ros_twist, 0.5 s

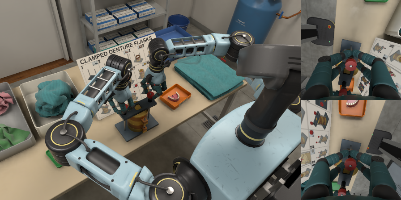R 490 -82 183, 1 0 -100, -98 -19 -1, 0, tips 19 -11 127, 19 5 125, -19 20 130, -19 -22 131. L 491 85 183, 0 -1 -100, 99 16 0, 0, tips 19 9 127, 19 -5 126, -19 -20 130, -19 20 130. Base. Camera -21 401 900, 50 -46 -74, -62 -78 7

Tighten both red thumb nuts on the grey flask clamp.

right_twist: {linear: {x: -0.030, y: 0.025, z: 0.000}, angular: {x: -0.01, y: -0.01, z: -2.25}}
right_gripper: {position: 0.000}
right_thumb: {thumb_x: 0.000, thumb_y: 0.000, thumb_z: 0.000}
right_index: {index_x: 0.000, index_y: 0.000, index_z: 0.000}
right_middle: {middle_x: 0.000, middle_y: 0.000, middle_z: 0.000}
right_ring: {ring_x: 0.000, ring_y: 0.000, ring_z: 0.000}
left_twist: {linear: {x: 0.034, y: -0.023, z: 0.002}, angular: {x: 0.00, y: 0.00, z: -2.26}}
left_gripper: {position: 0.000}
left_thumb: {thumb_x: 0.000, thumb_y: 0.000, thumb_z: 0.000}
left_index: {index_x: 0.000, index_y: 0.000, index_z: 0.000}
left_middle: {middle_x: 0.000, middle_y: 0.000, middle_z: 0.000}
left_ring: {ring_x: 0.000, ring_y: 0.000, ring_z: 0.000}
cmd_vel: {linear: {x: 0.000, y: 0.000}, angular: {z: 0.000}}
